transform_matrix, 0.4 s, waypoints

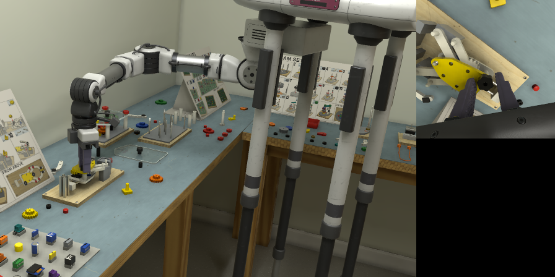R 476 516 84, -1 0 -100, -90 43 1, 31. Base. Camera -516 1405 661, 51 -79 -34, -82 -57 9
matrix: -0.428 -0.904 -0.008 0.476 -0.904 0.427 0.004 0.516 0.000 0.009 -1.000 0.084; gripper: 0.031
base: 0.000 0.000 0.000

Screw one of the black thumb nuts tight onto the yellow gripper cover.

matrix: -0.429 -0.903 -0.008 0.476 -0.903 0.429 0.004 0.516 0.000 0.009 -1.000 0.083; gripper: 0.000
